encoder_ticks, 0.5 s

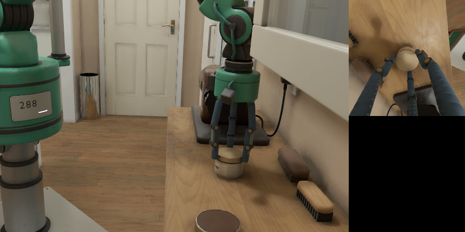R joints -11 41 21 67 0 51 -145, 880 161 56, 0 0 -100, -40 -92 0, 67. Torso joints 155. Camera 1340 -518 397, -66 69 -30, 71 70 4
1926,2513,2291,2812,2047,2628,393,67,155

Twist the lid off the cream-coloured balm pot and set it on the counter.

1925,2498,2286,2817,2046,2641,233,57,155
